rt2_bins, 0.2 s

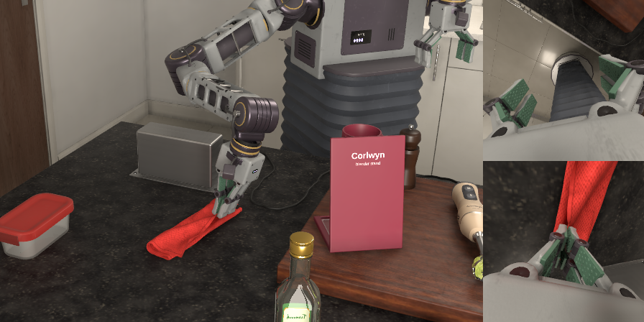R 522 -617 30, -18 -21 -96, -84 -48 26, 2. L 430 -6 270, 0 0 -100, 0 -100 0, 112. Camera 1790 -1124 761, -84 36 -41, 39 92 2

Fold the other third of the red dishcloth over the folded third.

0 128 128 129 128 128 128 221 128 128 128 128 128 128 0
